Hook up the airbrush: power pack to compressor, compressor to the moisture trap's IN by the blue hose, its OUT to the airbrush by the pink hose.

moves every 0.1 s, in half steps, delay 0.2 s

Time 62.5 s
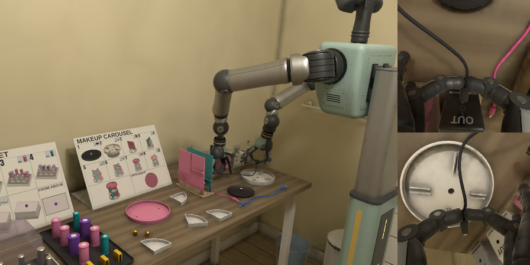C515 R583656682480598507404479516001t500490629i523578645m500508631r477578645e650551717 L532664662500600500429500430000t500511629i523422645m500494631r477422645e530544604

L495496507
L497498507
L495498507
L495500507
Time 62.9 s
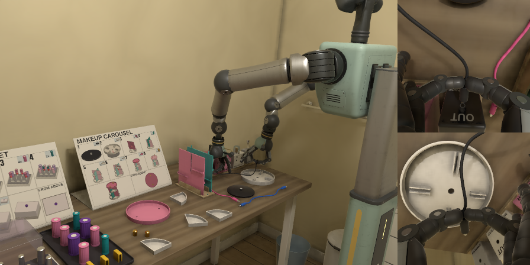C515 R583656682480598507404479516001t500490629i523578645m500508631r477578645e650551717 L530664664501600500429500430000t500511629i523422645m500494631r477422645e531544606

L495498509
L493498509500502502500
R502498500 L492498510500504502500
L488498512500506502500
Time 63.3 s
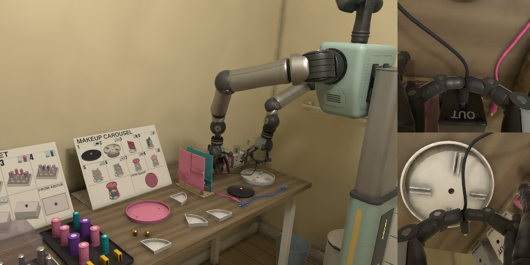C515 R583656682480598507404479516001t500490629i523578645m500508631r477578645e650551717 L529664665501600500429500430000t500511629i523422645m500494631r477422645e532545607

L486496515502508502500
L487494517502508502500
L489496516
L491496516
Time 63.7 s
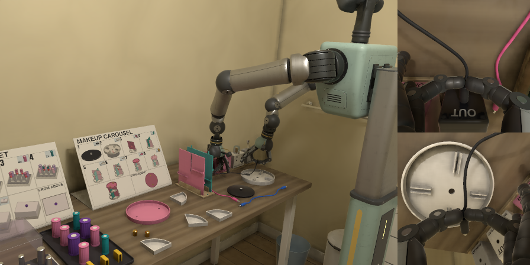C515 R583655682480598507404479516001t500490629i523578645m500508631r477578645e650551717 L528665665500600500425500433000t500511629i523422645m500494631r477422645e532545608

L490496514502502500500
L494496511
L495496509
L499496506
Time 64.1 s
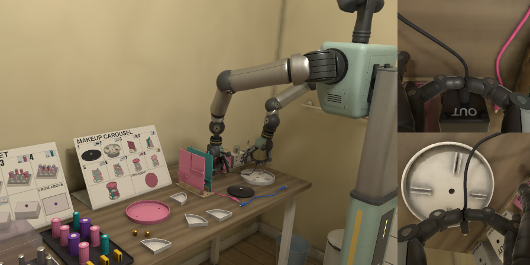C515 R583655682480598507404479516001t500490629i523578645m500508631r477578645e650551717 L528665666501600499424500435000t500511629i523422645m500494631r477422645e533545609

L501496504500500502500
L505496503
L506496501
L506496501
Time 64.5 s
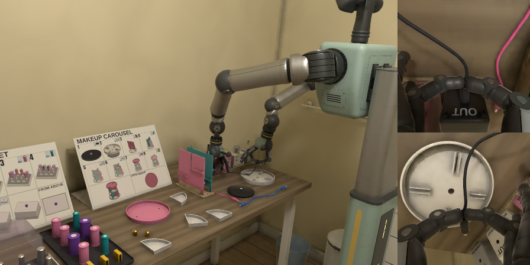C515 R583656682480598507404479516001t500490629i523578645m500508631r477578645e650551717 L528665666500600500424500435000t500511629i523422645m500494631r477422645e532545608

hold
hold
hold
L506498497t500492494i500498499m500514490r500498499
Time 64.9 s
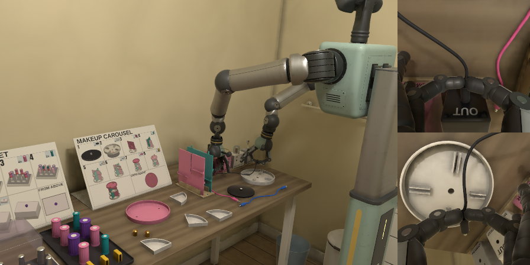C515 R583656682480598507404479516001t500490629i523578645m500508631r477578645e650551717 L528664666500600500424500435000t500511629i523422645m500494631r477422645e532544608

Lt500499497i500489495m500504495r500489495
Lt500506500i500480488m500492499r500482490
L505496495t500509501i500483489m500487500r500483489
L507482493t500509501i500487491m500486501r500485489
L508466488i500492493m500492501
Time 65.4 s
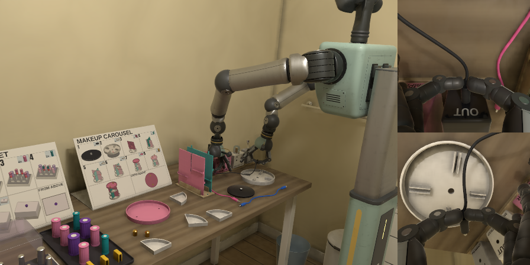C515 R583656682480598507404479516001t500490629i523578645m500508631r477578645e650550717 L529664666500600500424500435006t500514628i523408638m500491629r477409638e532544608

L515454481t500503500i500495496m500498500
L521450472500498500500t500501500e481466473
L525454457502488500500e478470457
L530462442502474498500e478480441
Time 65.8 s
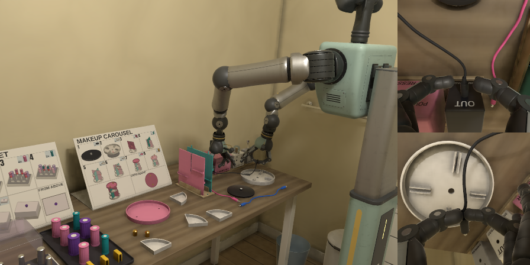C515 R583656682480598507404479516001t500490629i523578645m500508631r477578645e650551717 L532656662500600500425500434023t500521629i523397629m500481630r477398629e528538602

L533470431504460497500
R502498498 L534478427504452497500
R488498492498490502500 L536486427504448497500
R477500484499476504500 L536492429506446497500
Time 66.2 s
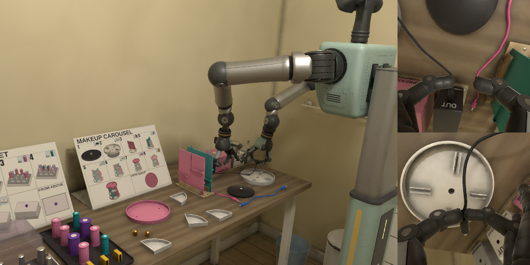C515 R583656682480598507404479516001t500490629i523578645m500508631r477578645e650551717 L537650650501600503441502419023t500521629i523397629m500481630r477397629e524535590

R464500480499462506500 L537496431506446499500
R453500478497454507500 L539504430506448499500
R447500473495452507500e470488481 L537514435506448499500e504508442
R444502471495450509500e463486476 L537522433504446501500
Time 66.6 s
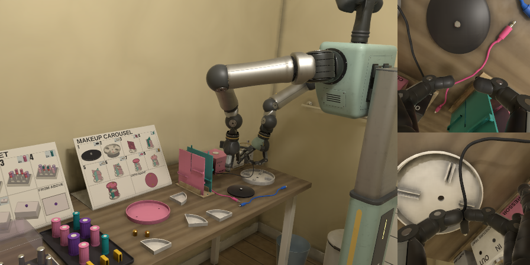C515 R575656677476597500403476492000t500490629i523578645m500508631r477578645e647550714 L546649633500600508482507402023t500521629i523397629m500481630r477397629e522538568

R440502470495448509500e460494468 L535526435504446501500
R438504472495450507500e456500459 L536528437506448501500
R436506481495452505500 L536528439507448503500
R438512493495456505500 L536526441505448503500
